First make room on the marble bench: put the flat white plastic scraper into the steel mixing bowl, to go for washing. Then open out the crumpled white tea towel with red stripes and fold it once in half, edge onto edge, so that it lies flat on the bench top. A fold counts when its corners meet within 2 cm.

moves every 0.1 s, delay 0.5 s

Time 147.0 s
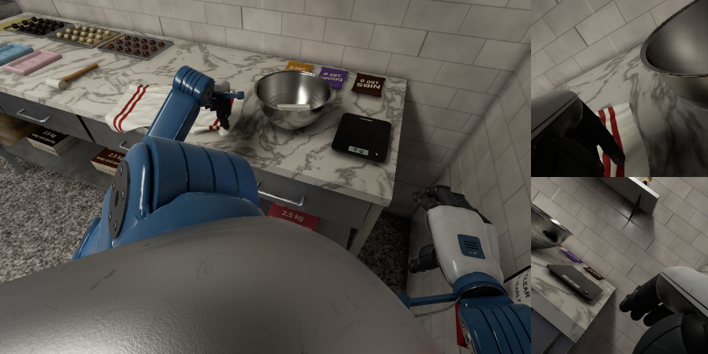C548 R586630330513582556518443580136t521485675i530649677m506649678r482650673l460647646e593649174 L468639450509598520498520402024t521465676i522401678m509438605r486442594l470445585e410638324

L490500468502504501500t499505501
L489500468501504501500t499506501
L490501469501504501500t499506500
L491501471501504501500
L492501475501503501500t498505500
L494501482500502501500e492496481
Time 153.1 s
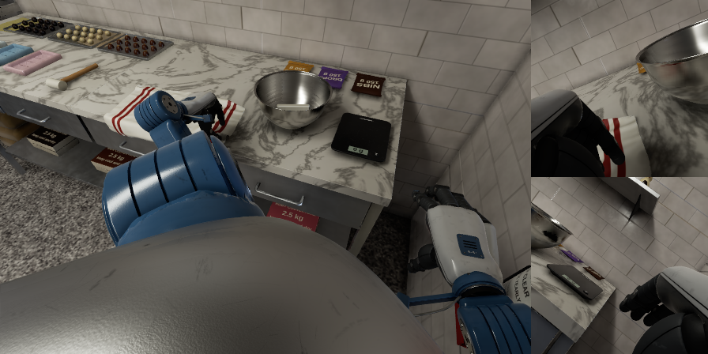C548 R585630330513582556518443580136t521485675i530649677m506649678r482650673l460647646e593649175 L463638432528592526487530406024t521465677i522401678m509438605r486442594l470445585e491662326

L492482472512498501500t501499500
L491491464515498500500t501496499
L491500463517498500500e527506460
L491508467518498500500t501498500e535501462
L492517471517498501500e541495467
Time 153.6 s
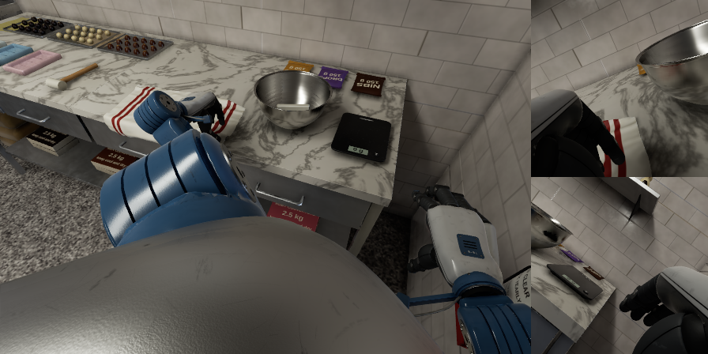C548 R585630329513582556518443580136t521485675i530649677m506649678r482650673l460647646e593649174 L462636431528592528487532406029t520469677i522401678m509438605r486442594l470445585e503657333

L494524477516498501500e547487480
L497529486515498500500e549479498
L501529497512498500500e543476513
L505520507506499500500e531477524
R499499499 L506510513502500500500e519482526
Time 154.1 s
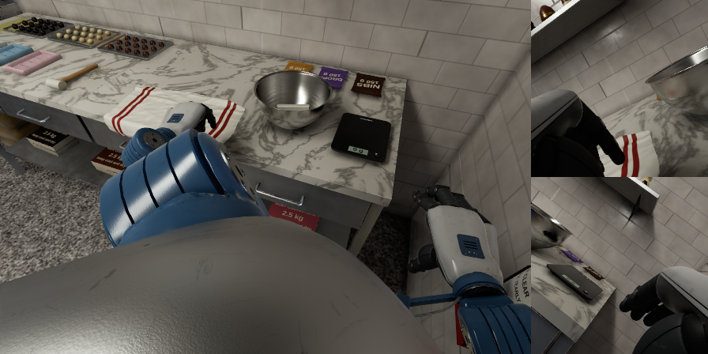C548 R585630330513582556518443580136t521485675i530649677m506649678r482650673l460647646e593649175 L458632416524580554490558419026t521467676i522401678m509438605r486442594l470445585e515660317

L505503512e510489517
L502499508
L501498503
hold
hold
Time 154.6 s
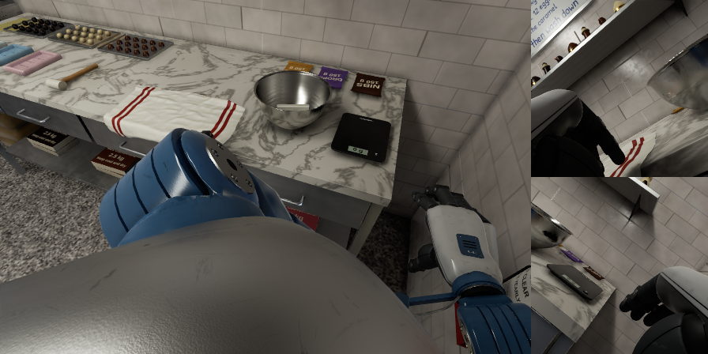C548 R585630330513582556518443580136t521485675i530649677m506649678r482650673l460647646e592649175 L457644412521564574492576436026t521467677i522401678m509438605r486442594l470445585e537650317

hold
hold
hold
hold
hold
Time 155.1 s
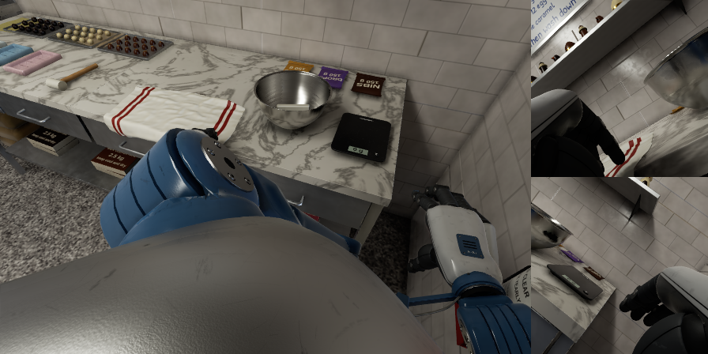C548 R585630330513582556518443580136t521485675i530649677m506649678r482650673l460647646e592649175 L459645416522564574491576436026t521467677i522401678m509438605r486442594l470445585e539647321

L497500491
L495501485
L496503488
L499505496
L501504503
L503501508e505495505
L504499510e507494507
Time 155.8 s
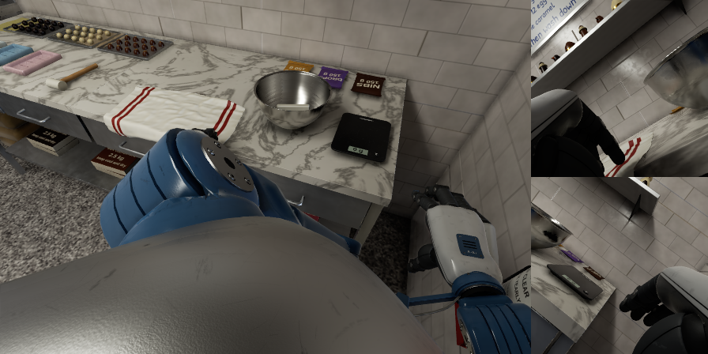C548 R585630330513582556518443580136t521485675i530649677m506649678r482650673l460647646e592649175 L458646415522564573491576436026t521467677i522401678m509438605r486442594l470445585e539648320

L504499510
L503498506
L501498501
hold
hold
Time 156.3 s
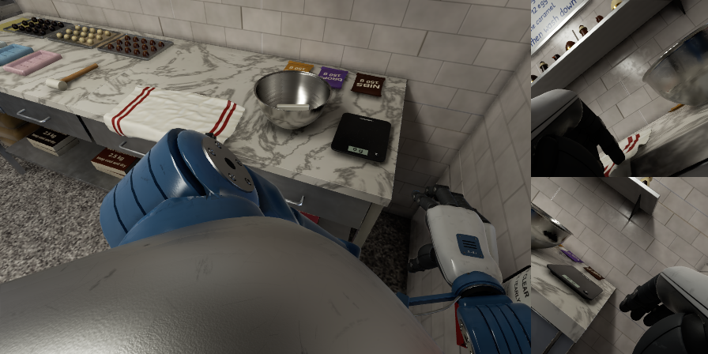C548 R585630330513582556518443580136t521485675i530649677m506649678r482650673l460647646e592649175 L458648414522564574491576436026t521467677i522401678m509438605r486442594l470445585e539648319

hold
hold
hold
hold
hold
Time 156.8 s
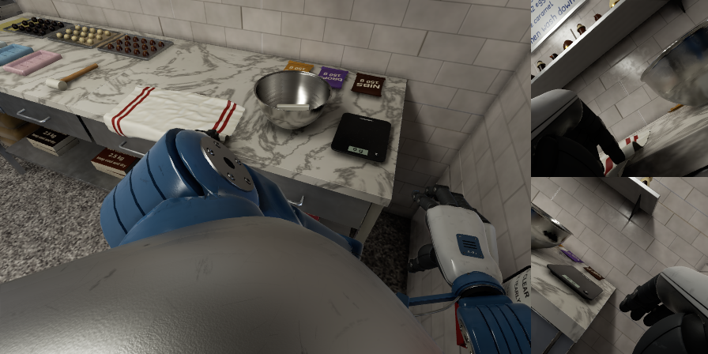C548 R585630330513582556518443580136t521485675i530649677m506649678r482650673l460647646e592649175 L460648417522564573491576436026t521467677i522401678m509438605r486442594l470445585e540647321

hold
hold
hold
hold
hold
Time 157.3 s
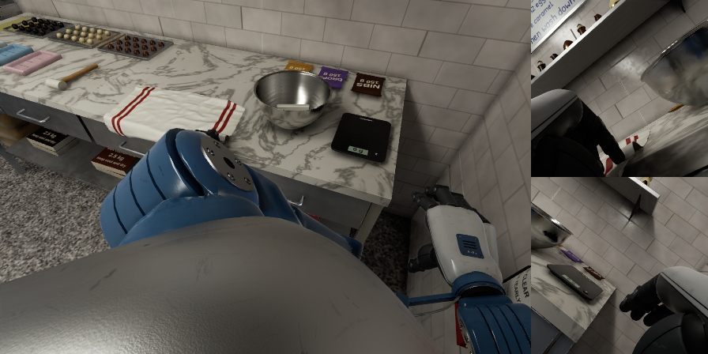C548 R585630330513582556518443580136t521485675i530649677m506649678r482650673l460647646e592649175 L460648417522564573491576436026t521467677i522401678m509438605r486442594l470445585e540647321

hold
hold
hold
L499496500495500501500t500498500
L500493501489500502500t500495500i500504500
L499492501486501502500t500495500e491502510
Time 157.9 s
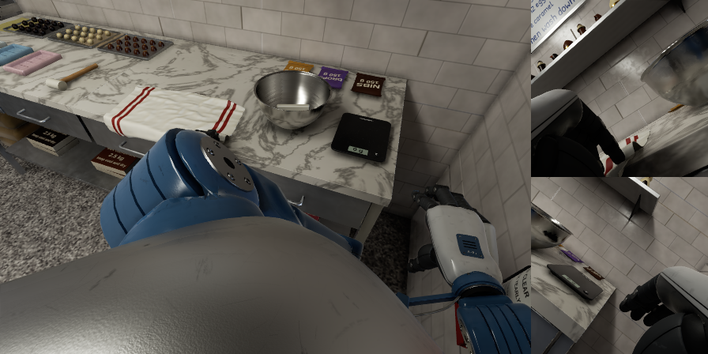C548 R585630330513582556518443580136t521485675i530649677m506649678r482650673l460647646e592649175 L460648417522564573491576436026t521467677i522401678m509438605r486442594l470445585e540647321

L499491502486503502500t500495500i500504500e486503514
L499491503485503503500t500496500i500505500e483504515
L499491503484502503500t500497500i500505500e482504515
L499491502484502503500i500505500e482504516
L500493502486502503500t500495499i500505499m500500499r500500499l500500499
